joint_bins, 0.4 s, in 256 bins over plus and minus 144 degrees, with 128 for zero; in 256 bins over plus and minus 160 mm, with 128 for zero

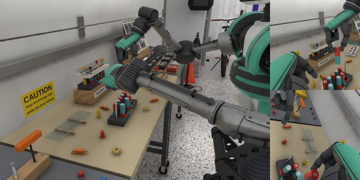R joints 71 18 -45 99 55 -92 15, 517 16 1067, -1 -1 -100, 72 69 -1, 6, tips 15 31 124, 17 60 125, 7 45 63, -10 43 56, -22 42 50. L joints 43 81 -37 117 126 -36 -12, 469 175 1052, 0 -65 -76, -82 44 -37, 17, tips 15 -24 124, 15 -70 125, 6 -43 74, -10 -40 66, -21 -39 60. Torso joints 258. Base. Camera 278 766 1298, 24 -89 -38, -96 -27 0

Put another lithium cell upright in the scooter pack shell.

120 130 124 128 123 137 127 0 129 128 128 128 128 128 128 128 128 128 128 128 128 128 128 128 128 128 128 128 128 128 45 128 128 128 128 128 128 128 128 128 128 128 128 128 128 128 128 128 128 128
